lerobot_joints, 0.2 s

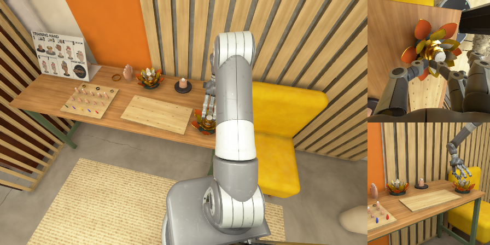R joints 9 52 -8 81 -15 81 163, 589 -122 118, -34 12 -93, -84 41 36, 0, tips 0 -12 175, 30 98 175, 0 8 177, -30 94 176. Torso joints 769. Base. Head -10 56. Camera 10 144 881, 55 -10 -83, -17 -98 0
{"j1.pos": 8.8, "j2.pos": 52.4, "j3.pos": -7.9, "j4.pos": 81.0, "j5.pos": -14.9, "j6.pos": 81.1, "j7.pos": 163.0, "grip.pos": 0, "thumb_x.pos": 0.0, "thumb_y.pos": -12.0, "thumb_z.pos": 175.2, "index_x.pos": 30.3, "index_y.pos": 98.4, "index_z.pos": 175.2, "middle_x.pos": 0.0, "middle_y.pos": 8.0, "middle_z.pos": 176.9, "ring_x.pos": -30.3, "ring_y.pos": 94.5, "ring_z.pos": 176.5, "t1.pos": 769.0, "forward.pos": 0.0, "left.pos": 0.0, "turn_left.pos": 0.0, "pan.pos": -10.0, "tilt.pos": 55.9}

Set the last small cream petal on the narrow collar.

{"j1.pos": 6.9, "j2.pos": 52.7, "j3.pos": -10.5, "j4.pos": 81.4, "j5.pos": -12.6, "j6.pos": 80.7, "j7.pos": 161.8, "grip.pos": 0, "thumb_x.pos": 0.0, "thumb_y.pos": -3.8, "thumb_z.pos": 171.5, "index_x.pos": 30.3, "index_y.pos": 98.0, "index_z.pos": 175.4, "middle_x.pos": 0.0, "middle_y.pos": -4.5, "middle_z.pos": 171.1, "ring_x.pos": -30.3, "ring_y.pos": 94.4, "ring_z.pos": 176.6, "t1.pos": 768.2, "forward.pos": 0.0, "left.pos": 0.0, "turn_left.pos": 0.0, "pan.pos": -10.1, "tilt.pos": 55.9}
